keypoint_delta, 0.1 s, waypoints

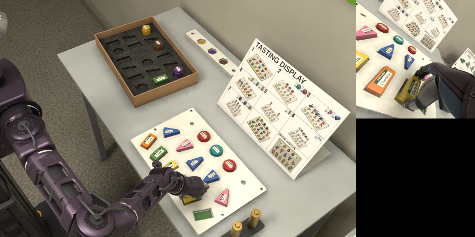R 45 1076 548, 0 100 0, 94 0 35, 53, tips 12 6 105, 20 72 105, 5 72 105, -9 36 47, -19 35 43. Base. Camera 1119, 0 78 62, 100 0 0

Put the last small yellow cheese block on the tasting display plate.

R502504497510501509484501500t501518498i500490499m499491499r501499501l500500500 B500500500
